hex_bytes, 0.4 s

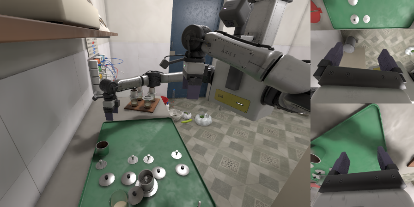R -241 424 724, 1 100 0, 9 0 100, 74. L 131 177 489, 0 100 0, 4 0 100, 94. Base. Camera 1329, 1 43 90, 100 -2 0

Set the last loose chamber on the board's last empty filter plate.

7F37F1848800800800361800800800800800800000800800800
